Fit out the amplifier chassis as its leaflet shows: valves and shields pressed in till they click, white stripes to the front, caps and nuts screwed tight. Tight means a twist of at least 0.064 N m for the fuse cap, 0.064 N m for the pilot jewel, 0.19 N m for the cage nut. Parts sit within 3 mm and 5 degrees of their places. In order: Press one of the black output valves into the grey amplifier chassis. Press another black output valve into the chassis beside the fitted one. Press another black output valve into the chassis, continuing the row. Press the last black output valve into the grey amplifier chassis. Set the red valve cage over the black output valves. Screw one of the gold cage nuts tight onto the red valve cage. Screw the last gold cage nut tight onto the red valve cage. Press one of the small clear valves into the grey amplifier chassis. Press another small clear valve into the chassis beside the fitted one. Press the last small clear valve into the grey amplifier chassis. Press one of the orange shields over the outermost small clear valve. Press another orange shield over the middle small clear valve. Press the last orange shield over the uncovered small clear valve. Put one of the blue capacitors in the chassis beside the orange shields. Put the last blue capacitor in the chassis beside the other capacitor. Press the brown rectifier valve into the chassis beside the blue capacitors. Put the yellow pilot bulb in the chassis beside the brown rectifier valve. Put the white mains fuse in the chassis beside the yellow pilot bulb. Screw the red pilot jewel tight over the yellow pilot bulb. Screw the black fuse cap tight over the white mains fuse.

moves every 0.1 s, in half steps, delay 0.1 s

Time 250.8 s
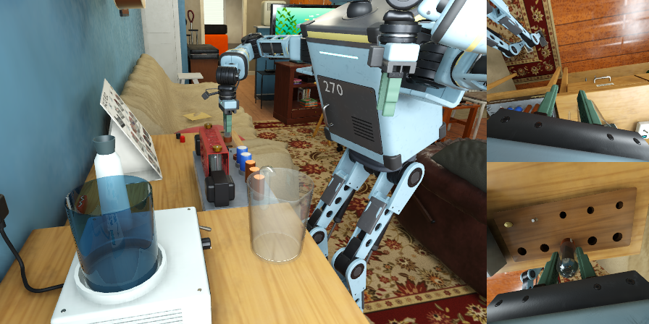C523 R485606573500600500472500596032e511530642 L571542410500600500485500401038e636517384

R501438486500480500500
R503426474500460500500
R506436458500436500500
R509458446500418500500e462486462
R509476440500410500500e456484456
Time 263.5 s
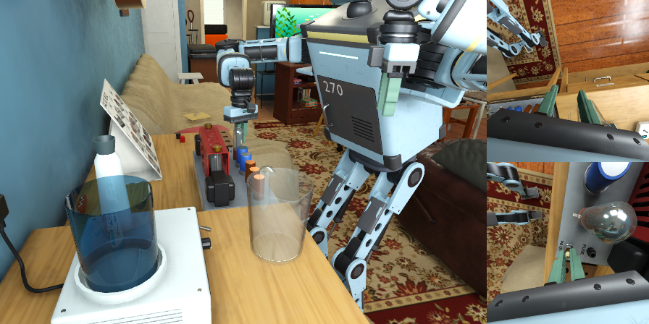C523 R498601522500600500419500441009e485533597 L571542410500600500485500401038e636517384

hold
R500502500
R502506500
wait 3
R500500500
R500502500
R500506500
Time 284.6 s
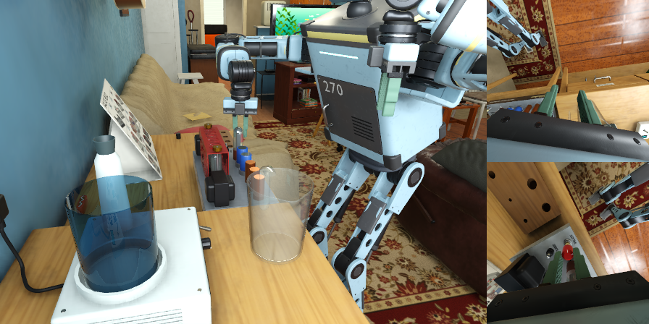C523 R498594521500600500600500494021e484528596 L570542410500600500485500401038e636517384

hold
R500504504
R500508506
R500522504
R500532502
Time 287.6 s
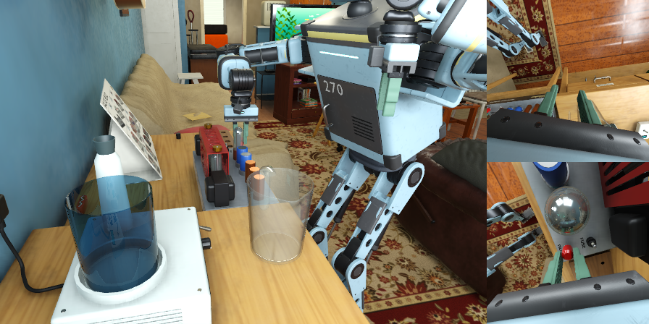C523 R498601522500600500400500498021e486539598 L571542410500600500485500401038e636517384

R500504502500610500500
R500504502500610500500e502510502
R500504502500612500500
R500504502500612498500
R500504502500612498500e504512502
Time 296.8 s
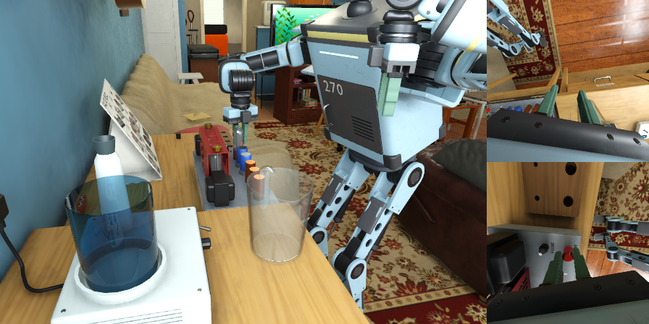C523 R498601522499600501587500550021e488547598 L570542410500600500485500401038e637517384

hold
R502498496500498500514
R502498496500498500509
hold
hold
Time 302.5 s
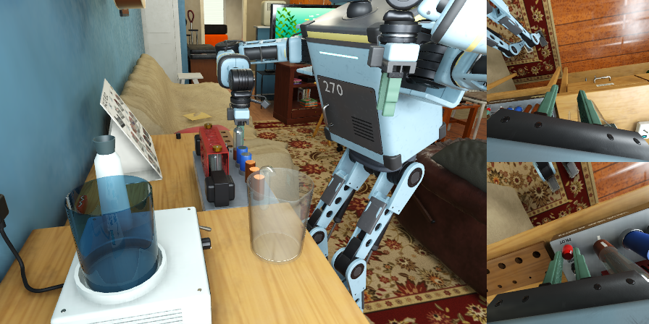C523 R498601521500600500500500400021e485535596 L571542410500600500485500401038e636517384

R502502498500610500500
R502502498498610500500
R502500498498608500500
R500500498500610500500
R500502498500610500500e502510500
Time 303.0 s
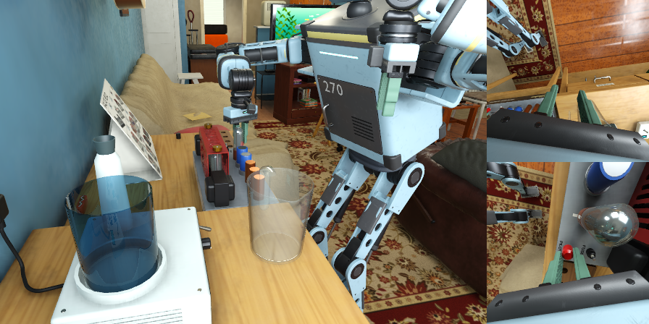C523 R498601522500600500414500448021e485537597 L570542410500600500485500401038e636517384

R500502498498610500500
R500502498498610500500
R500500498500610500500
R500500498500610500500e500508498
R500500498500608500500
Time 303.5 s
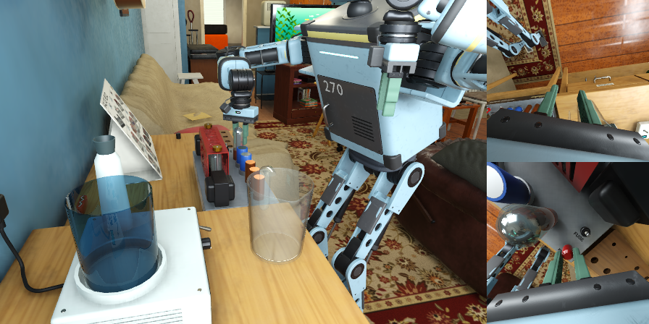C523 R498601522500600500412500547021e486541597 L571542410500600500485500401038e637517384

R500500498500610500500
R500500498500610502500
R500500498500610502500e502506500
R500500498500610500500
R500500498500610500500
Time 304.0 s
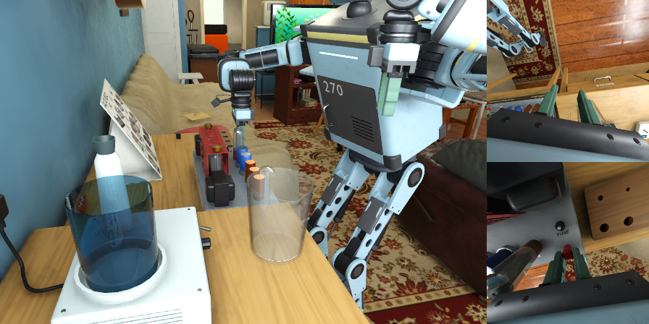C523 R498601522500600500494500600021e487544598 L571542410500600500485500401038e636517384

R500500500500610500500
R500500500500610500500
R500500500500602500500
R500500500500566500500e500504500
hold
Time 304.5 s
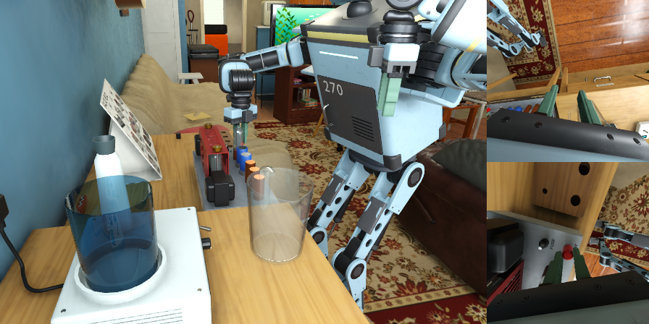C523 R498601521500600500581500558021e488548598 L571542410500600500485500401038e636517384

hold
R500500500500500500500
R500500500500500500514
R500500500500500500509
hold
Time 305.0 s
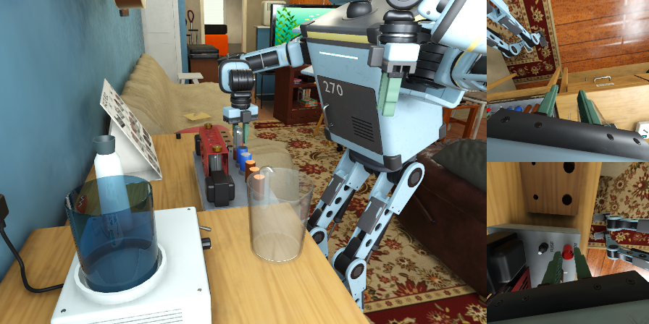C523 R498601521500600500587500550030e488547598 L571542410500600500485500401038e636517384

hold
hold
hold
R500500500500492500500
R500500500500452500500
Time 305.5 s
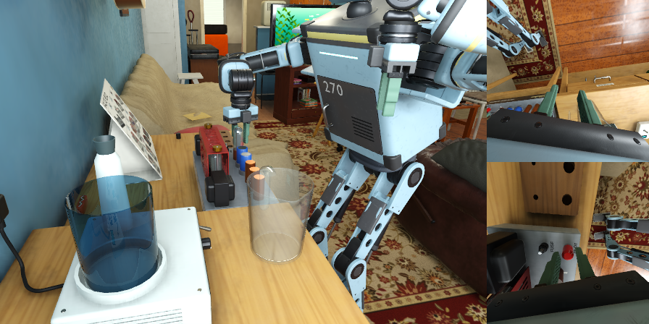C523 R498601521500600500587500550030e488547598 L571542410500600500485500401038e636517384

R500498500500410500500
R500498500500390500500
R500500500500388500500e496482500
R500500500500386500500
R500500500500386500500
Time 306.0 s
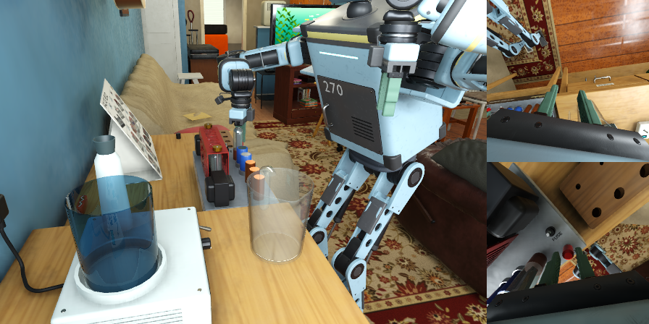C523 R498601521500600500518500598030e487545598 L571542410500600500485500401038e636517384

R500500500500386500500
R500500500500386500500e496482500
R500500500500386500500
R500498500500386500500
R502500500500386500500
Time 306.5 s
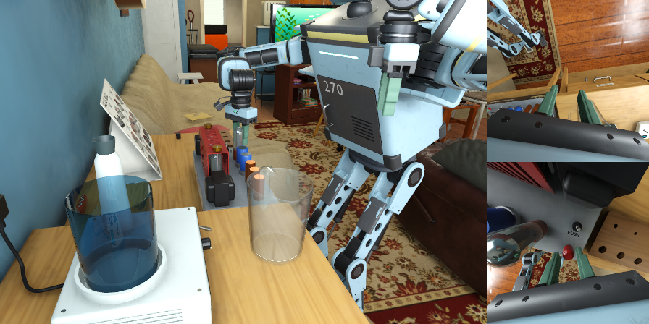C523 R498601521500600500423500563030e486541597 L571542410500600500485500401038e636517384

R500500500500386500500
R500500500500388500500e498484500
R500500500500388498500
R500500500500386500500
R500502500500386500500
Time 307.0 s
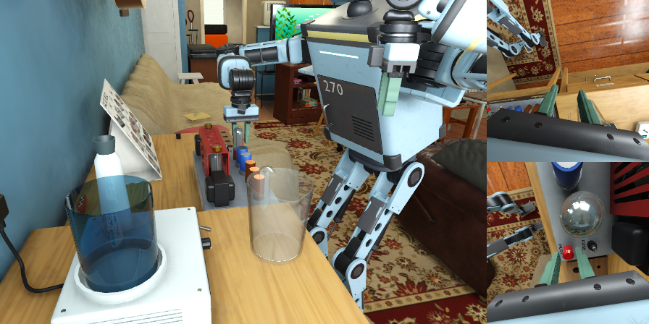C523 R498601521500600500407500464030e486538597 L571542410500600500485500401038e637517384

R498500500500384500500e496484498
R498498500500392500500
R500498500500434500500
hold
hold
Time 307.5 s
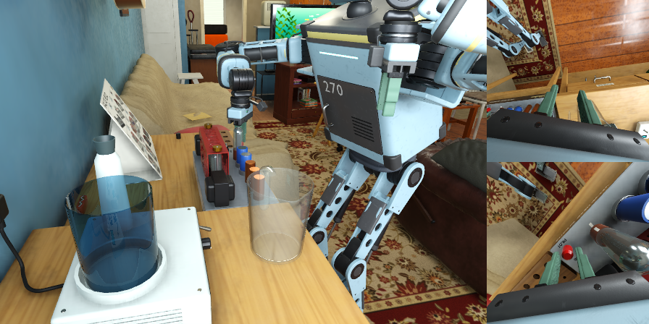C523 R498601521500600500464500407030e485535597 L571542410500600500485500401038e636517384

R500500500500500500500
hold
R500500500500500500487
hold
hold
R498500500
hold
R498500500500500500493
R498500500500500500504
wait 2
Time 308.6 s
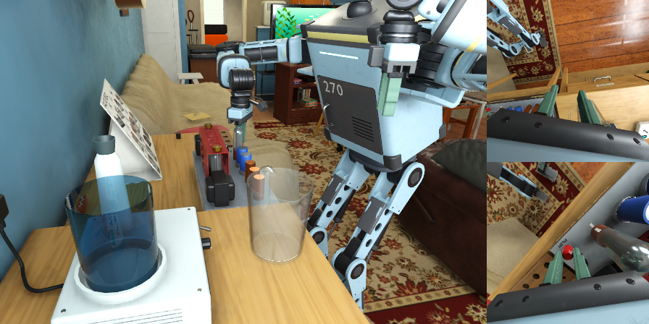C523 R498601521500600500465500406021e485535597 L571542410500600500485500401038e636517384

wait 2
R498500500500542500500
R498500500500584500500
R500500500500600500500
R500500500500602500500e502506500
R500502500500602500500
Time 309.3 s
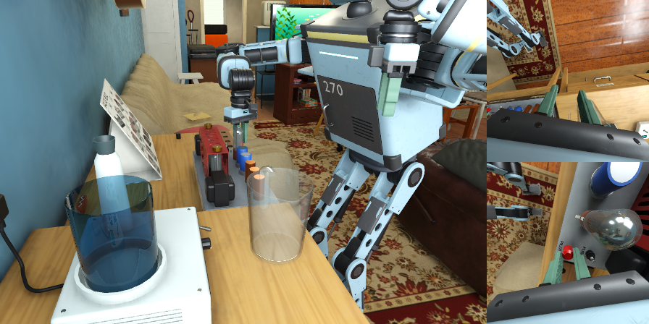C523 R498601521500600500419500442021e485537597 L571542410500600500485500401038e636517384

R500502500500602500500
R500502500500602500500
R500502502500602500500e502508500
R500502502500602500500
R500502502500602500500
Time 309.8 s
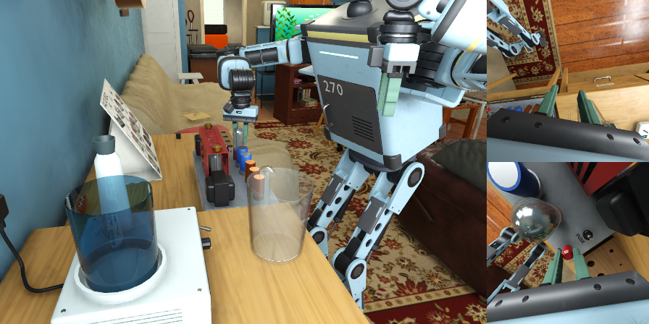C523 R498601521500600500405500533021e486540597 L571542410500600500485500401038e637517384

R500502502500602500500
R500500500500602500500e500508500
R500500500502602500500
R500500500502604500500
R500500500500604500500
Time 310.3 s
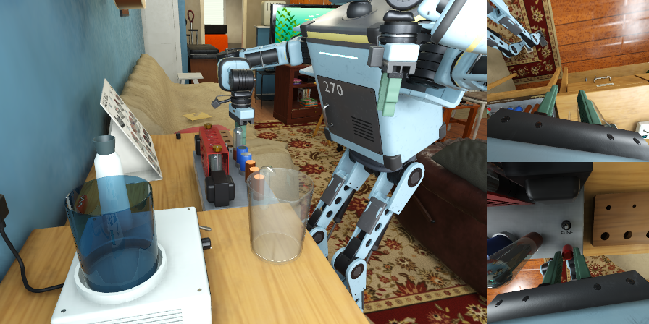C523 R498601522500600500471500596022e486543598 L571542410500600500485500401038e636517384

R500500502500602500500e504508502
R500500502500602500500
R498500500500604500500
R500500500500604500500
R500500500500596500500e502508498
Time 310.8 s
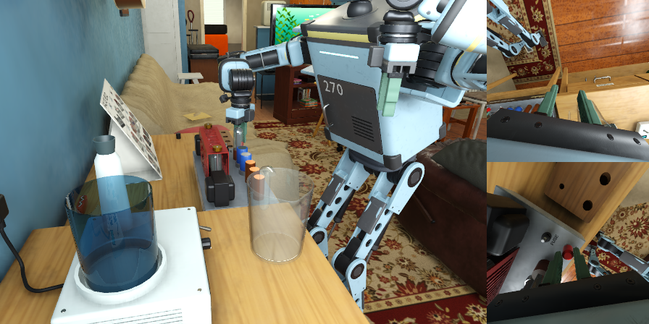C523 R498601522500600500561500579021e487546598 L571542410500600500485500401038e637517384

R500500500500560500500
hold
R500500500500506500500
hold
hold
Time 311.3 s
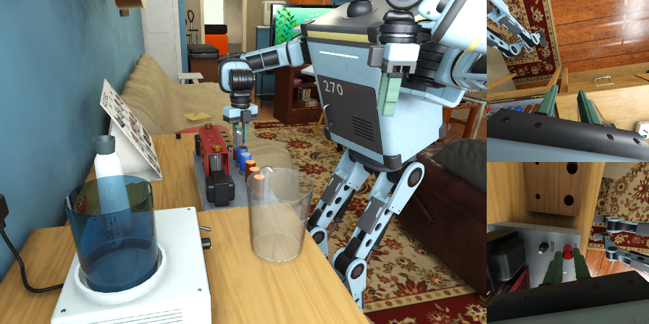C523 R498601522500600500585500553021e488547598 L571542410500600500485500401038e637517384

R500500500500500500514
R500500500500500500509
hold
hold
hold
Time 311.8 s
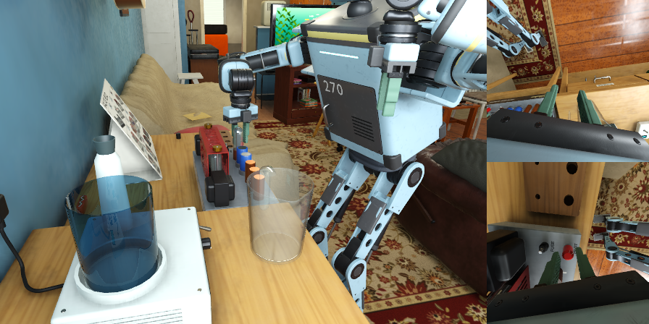C523 R498601522500600500585500553030e488547598 L571542410500600500485500401038e637517384

hold
R498482504
R489468511
R464476536500496500500
R438494565500490500500
R424506582500488500500
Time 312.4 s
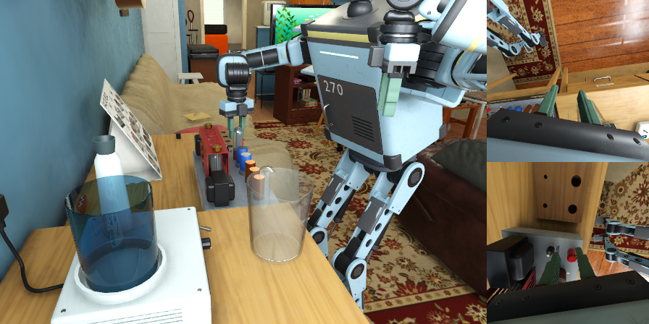C523 R493596527500600500584500554030e488544602 L571542410500600500485500401038e637517384

R419512588500488500500
R417514588500488500500
R417516590500488500500e529480560
R417518590500488500500e525480549
R415518590500488500500
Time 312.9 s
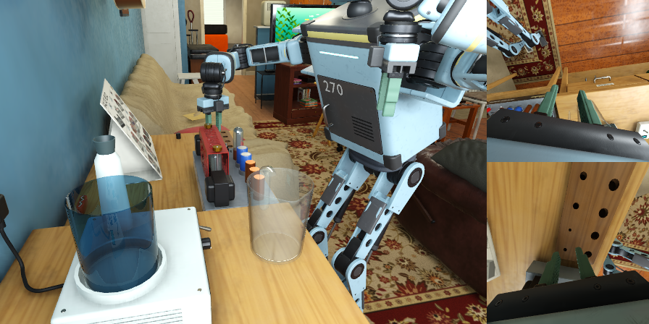C523 R471600551500600500577500564030e496540622 L571542410500600500485500401038e637517384

R413516590500488500500
R413512590500488502500
R413512590502488502500
R413512588502486502500
R415512586500486500500
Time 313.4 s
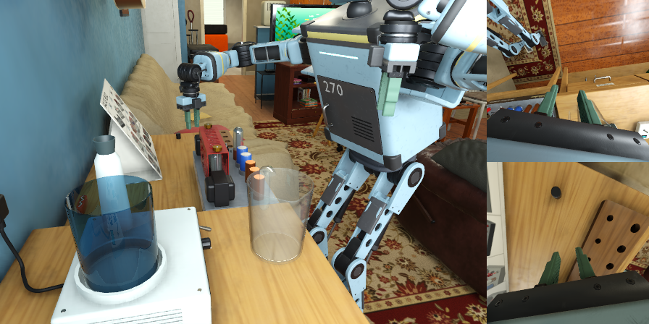C523 R447604575500600500570500572030e501538629 L571542410500600500485500401038e636517384

R422512582500488500500
R436522567500492502500
R453532548502494502500
R475536525502496502500
R492534506
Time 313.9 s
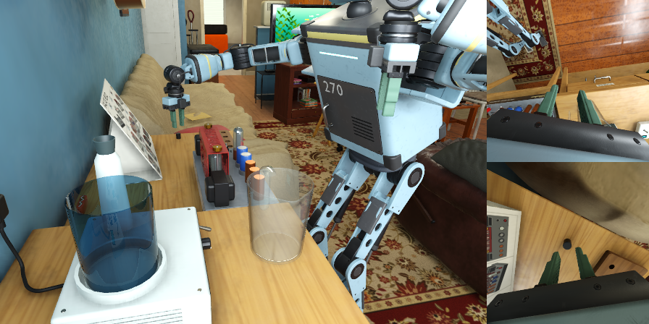C523 R430610593500600500563500577030e499540626 L571542410500600500485500401038e636517384

R500520500
R502508498
hold
R500500498
hold
hold
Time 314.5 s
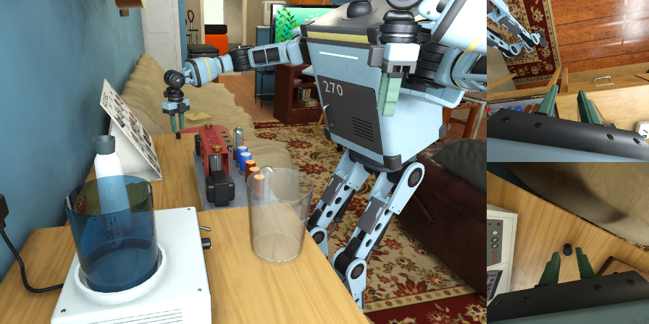C523 R430613593500600500563500578030e498542625 L571542410500600500485500401038e636517384

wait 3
R500512498500500500504e494498494
R500522496
R500524496
R502522498
R502512500
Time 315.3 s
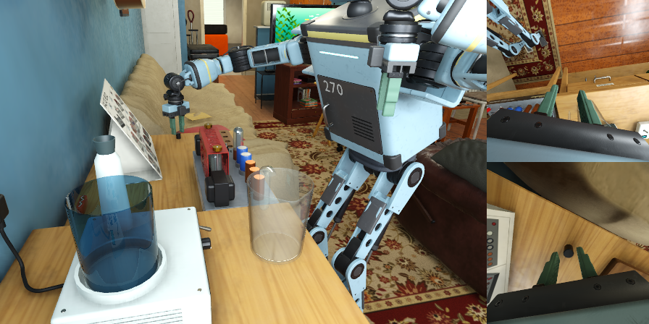C523 R430617592500600500563500578034e498542624 L571542410500600500485500401038e636517384

hold
R500500500
hold
R500500500500500500480
hold
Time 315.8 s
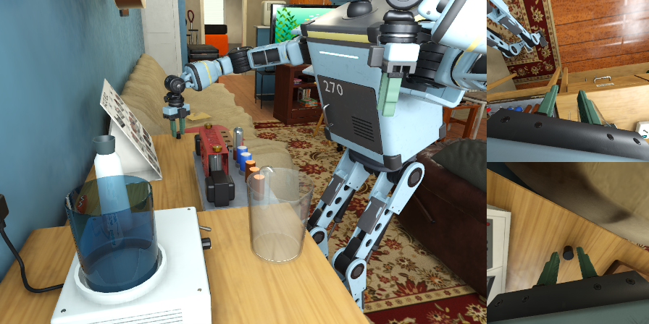C523 R430619592500600500563500578031e498543624 L571542410500600500485500401038e636517384

R500500500
hold
hold
R504488492500490500492
R513476483500476500500
R524470467500454500500
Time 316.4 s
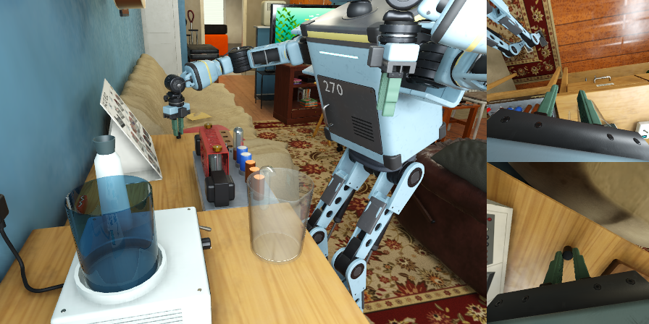C523 R431617591500600500559500581019e498543624 L570542410500600500485500401038e636517384

R535472452500436498500
R545472440500422498500
R550468433500414500500
R550466433498410500500
R550464433498408498500
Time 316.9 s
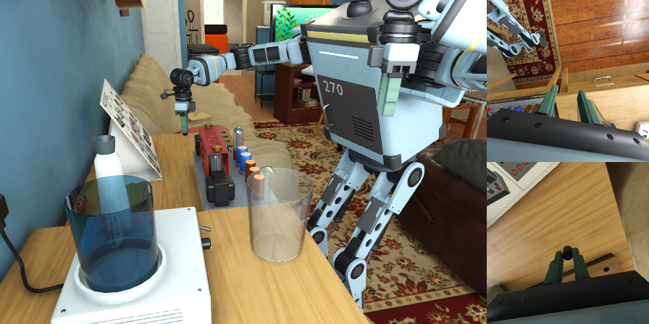C523 R442609576499600500495500600019e499540626 L571542410500600500485500401038e636517384

R550466433500408498500e491488489
R550466433500408500500e489486487
R552466433500408498500
R554466433500408498500
R552466435500410500500
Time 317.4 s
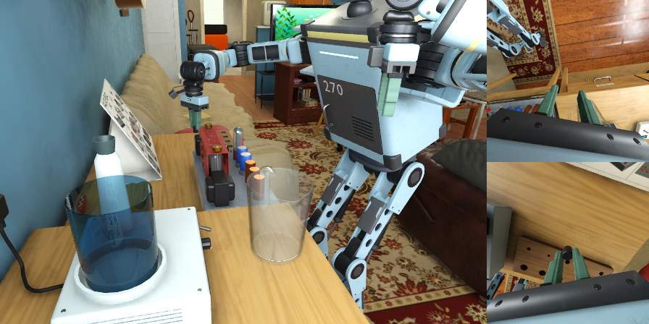C523 R455599558500600500421500561019e497537624 L571542410500600500485500401038e636517384

R552468435500408500500
R552466433500408498500
R552466433500410498500e478488461
R550466433500408500500e476486457
R550466433498408500500e477486451
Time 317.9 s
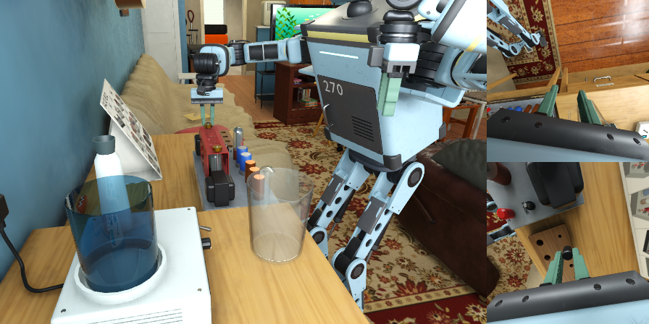C523 R470590540500600500402500480019e492536616 L571542410500600500485500401038e636517384

R550466433500408498500
R548466432500410498500
R548484432500412500500
R541502440498422500500
R528530459500446500500
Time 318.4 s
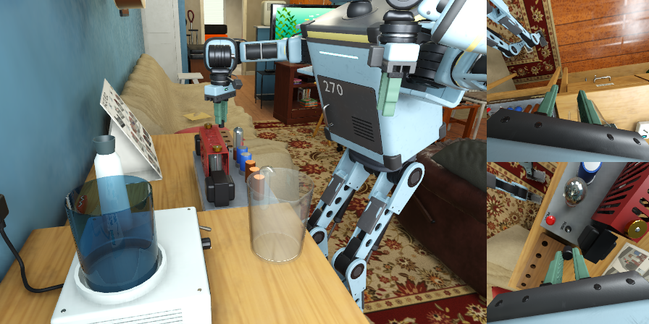C523 R483583522500600500450500413019e486533601 L571542410500600500485500401038e636517384

R513554481500472500500
R506552494
R502538500498498500500
R500518500
R500506500500500500500
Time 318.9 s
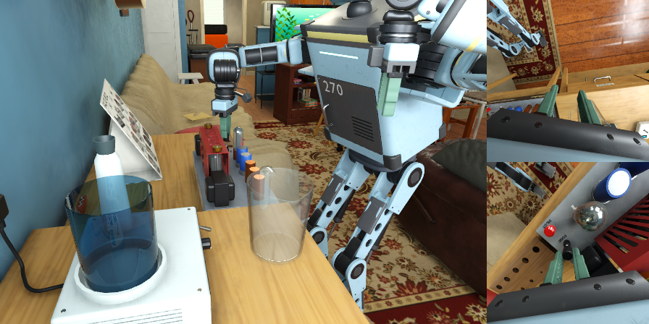C523 R486594518500600500468500405019e485539595 L570542410500600500485500401038e636517384

R500500500
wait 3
R502502504
R502508506
R502520504
R500526500
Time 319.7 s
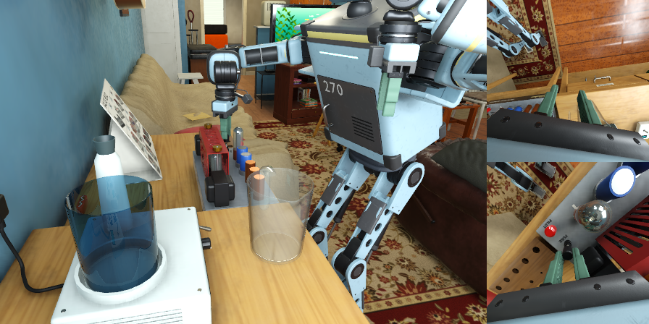C523 R486595519500600500468500405019e486539596 L571542410500600500485500401038e636517384

R500524498
R500518500500504500500
R500512502500528500500
R500508502500556500500
R500502502500568500500e500502500
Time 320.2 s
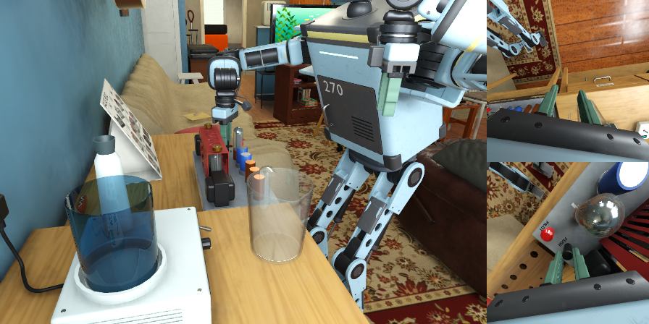C523 R486600519500600500460500408019e486542596 L571542410500600500485500401038e636517384

R500502502500570500500
R500502502500570500500
R500502502500566500500
R500502502500542500500
hold
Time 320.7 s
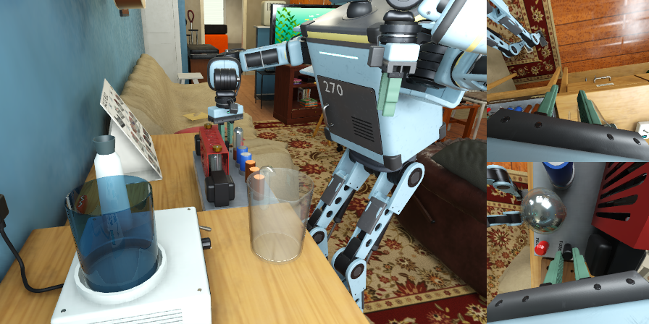C523 R486600519500600500414500449019e486543596 L571542410500600500485500401038e636517384

hold
hold
R500502502502546500500
R500502502502592500500
R500502502500608500500
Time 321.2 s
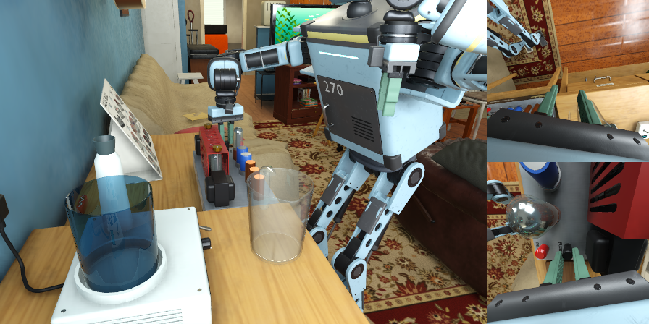C523 R486600519501600500405501467019e486544596 L571542410500600500485500401038e636517384

R500502502500610502500e502506502
R500502502502610500500
R498502502502610500500
R498502502502610500500
R498502502500610500500
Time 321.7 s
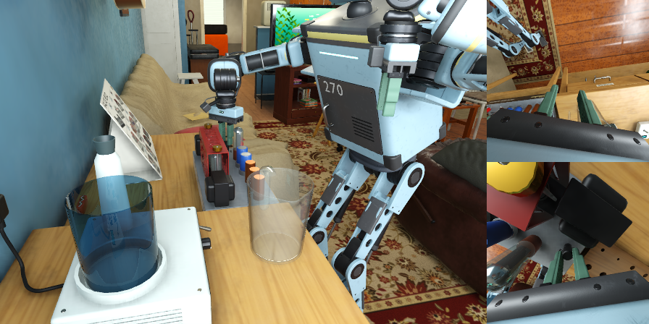C523 R486600519501600500422501563019e487547596 L571542410500600500485500401038e636517384

R498502502502610502500
R498502502502610500500
R498502502502610500500e504508500
R498502502502610500500
R498502504502610500500
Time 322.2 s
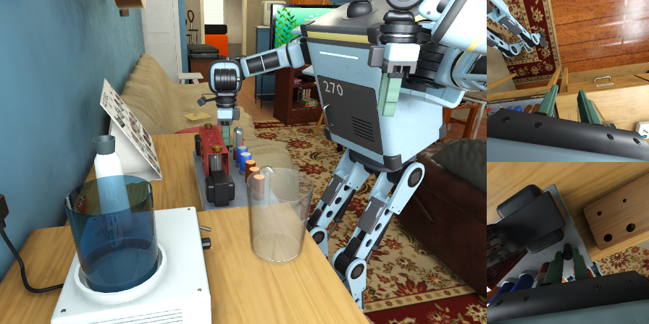C523 R486600519500600499513501599019e488551596 L571542410500600500485500401038e636517384

R500502504502608500500
R500502504502610500500
R500502504502604500500
R500502504502564498500
R500502504502522498500
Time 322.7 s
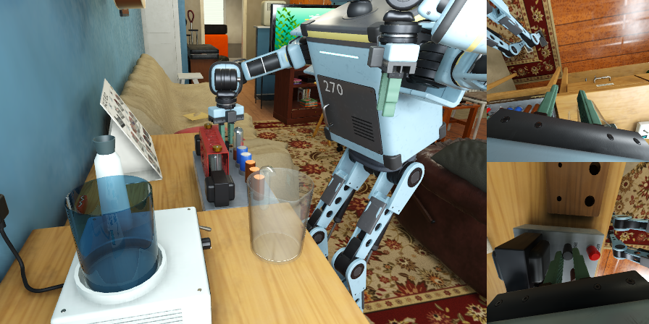C523 R486600519500600499591501542019e490555596 L571542410500600500485500401038e637517384

hold
hold
R500502504502500500515
R500502504502500500508
hold
